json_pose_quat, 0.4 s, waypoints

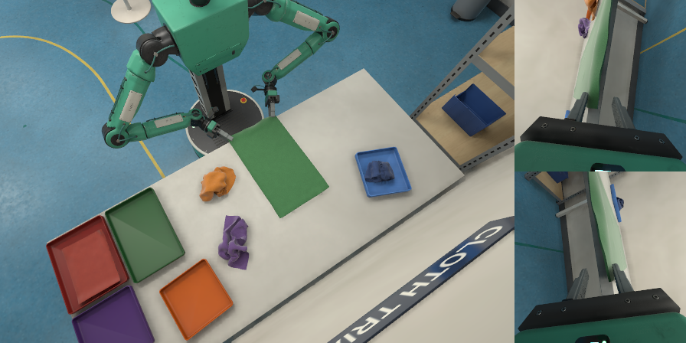R 392 -119 765, 85 47 -24, 27 0 96, 46. L 391 131 765, 85 -47 -23, -27 -1 -96, 46. Base. Camera 1019 -326 2015, -31 17 -94, 53 85 -1
{"right": {"position": [0.392, -0.119, 0.765], "rotation": [0.280, 0.444, 0.649, 0.551], "gripper": 0.046}, "left": {"position": [0.391, 0.131, 0.765], "rotation": [0.278, -0.443, 0.648, -0.553], "gripper": 0.046}, "base": [0.000, 0.000, 0.000]}

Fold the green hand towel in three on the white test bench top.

{"right": {"position": [0.392, -0.119, 0.773], "rotation": [0.276, 0.447, 0.649, 0.551], "gripper": 0.040}, "left": {"position": [0.391, 0.131, 0.773], "rotation": [0.277, -0.445, 0.649, -0.551], "gripper": 0.033}}
